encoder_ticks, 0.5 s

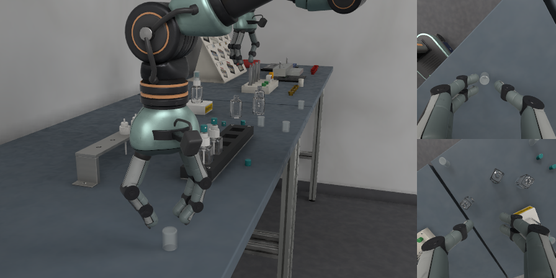R joints 27 12 74 11 -102 -75, 557 -330 1013, 0 0 -100, 31 95 0, 45, tips 0 -32 145, 12 30 146, -12 30 147. L joints -21 55 82 58 -64 -134, 307 562 905, 0 0 -100, 60 80 0, 26, tips 0 22 146, 12 -21 146, -12 -21 146. Torso joints 925. Base. Camera 20 1018 1164, 43 -86 -28, -90 -44 0
2360,2187,2895,2172,886,1189,45,0,-32,145,12,30,146,-12,30,147,1810,2670,2977,2704,1318,519,26,0,22,146,12,-21,146,-12,-21,146,925,0,0,2048

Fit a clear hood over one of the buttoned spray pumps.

2360,2187,2894,2172,886,1189,45,0,-32,145,12,30,146,-12,30,147,1850,2615,2926,2660,1316,481,26,0,22,145,12,-21,146,-12,-21,146,925,0,0,2048
